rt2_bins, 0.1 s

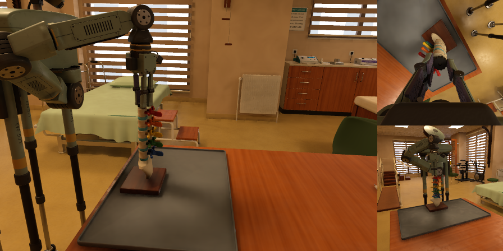R 591 -80 305, 0 0 -100, -91 41 0, 27. Base. Camera 963 -841 501, -26 91 -32, 96 28 2

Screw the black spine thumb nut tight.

0 128 128 128 126 128 123 217 128 128 128
